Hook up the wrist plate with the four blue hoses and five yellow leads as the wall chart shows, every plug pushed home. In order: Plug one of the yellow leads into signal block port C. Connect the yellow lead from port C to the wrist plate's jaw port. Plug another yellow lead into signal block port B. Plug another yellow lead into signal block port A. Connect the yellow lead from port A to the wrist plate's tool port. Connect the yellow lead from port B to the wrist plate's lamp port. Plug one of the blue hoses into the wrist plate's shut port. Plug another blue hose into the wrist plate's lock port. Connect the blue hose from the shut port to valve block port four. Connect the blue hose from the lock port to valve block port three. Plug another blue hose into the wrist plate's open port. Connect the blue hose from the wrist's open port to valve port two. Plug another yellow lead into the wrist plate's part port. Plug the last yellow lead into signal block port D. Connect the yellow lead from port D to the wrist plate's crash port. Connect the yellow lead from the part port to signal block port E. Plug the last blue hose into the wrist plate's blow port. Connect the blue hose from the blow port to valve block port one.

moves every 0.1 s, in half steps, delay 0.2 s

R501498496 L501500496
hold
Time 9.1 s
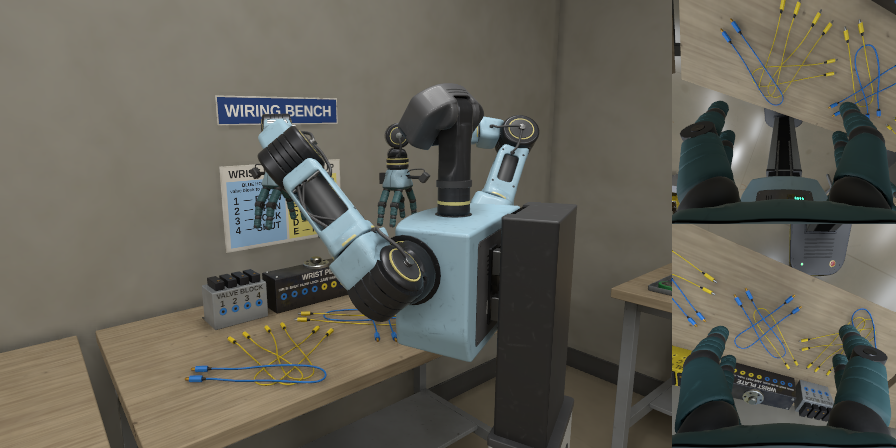C511 R541554556500600500442500419112t519434631i519566631m481566631r481434631e617503547 L465547526500600500558500581112t519566631i519434631m481434631r481566631e479508452

hold
L501498496
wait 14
Rt500501500i500499500m500499500r500501500 Lt500499500i500501500m500501500r500499500
R501496496t500512500i500488500m500488500r500512500 L501496496t500488500i500512500m500512500r500488500
R501492496e498506510 L501492496
Rt500511500i500489500m500489500r500511500e498506512 Lt500489500i500511500m500511500r500489500
Rt500511499i500490499m500490499r500510499 Lt500489500i500511500m500511500r500489500
Rt500511498i500490500m500490500r500510500 Lt500489497i500511499m500511499r500489499
R500498498t500511493i500489495m500489495r500511495 Lt500489493i500511495m500511495r500489495
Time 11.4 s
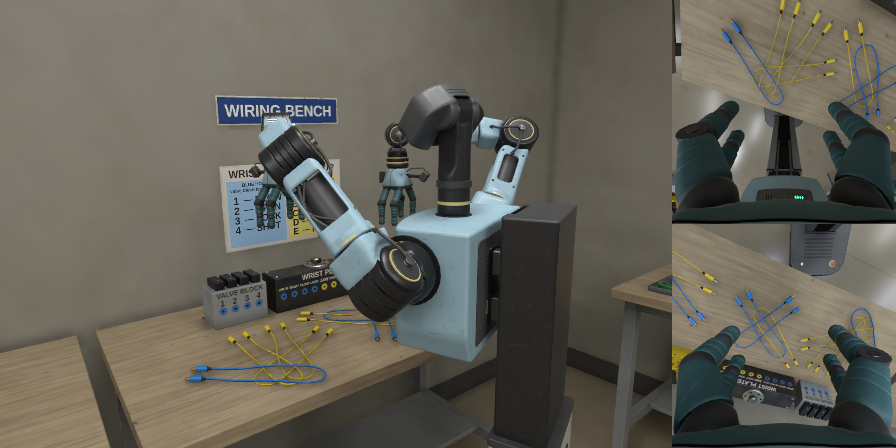C511 R541553556500600500442500419090t519447631i519554632m481554632r481446632e617504548 L465546526500600500558500581091t519553631i519446631m481446631r481554631e480508453

Rt500515484i500488488m500488488r500512488 Lt500486485i500511488m500511488r500489488
Rt500515483i500484483m500484483r500516483 Lt500485483i500517482m500517482r500483482
Rt500512486i500486484m500486484r500514484 Lt500487486i500514484m500514484r500485484
Rt500506494i500489488m500489488r500511488 Lt500492491i500511488m500511488r500489488
R501498494t500503497i500496495m500496495r500504495 L501498494t500497497i500504495m500504495r500496495
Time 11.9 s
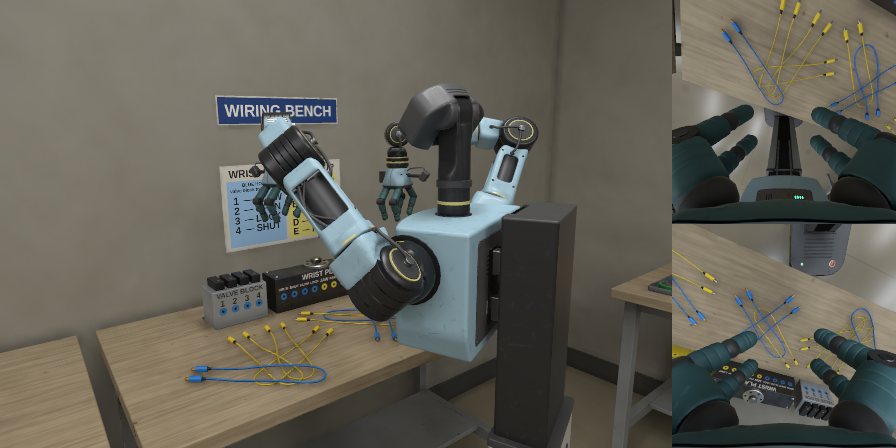C511 R540553556500600500442500419048t519470615i519534619m481534619r481466619e617504548 L465546526500600500558500581049t519531615i519466619m481466619r481534619e480507453

Rt500502498i500497497m500497497r500503497 Lt500499498i500503497m500503497r500498497
Rt500502499i500498499m500498499r500502499 Lt500498499i500502499m500502499r500498499
Rt500507497i500489495m500489495r500511495 L501498494t500495497i500507497m500507497r500493497
Rt500503498i500496498m500496498r500504498 Lt500500501i500501499m500501499r500499499
Rt500506496i500490494m500490494r500510494 Lt500502501
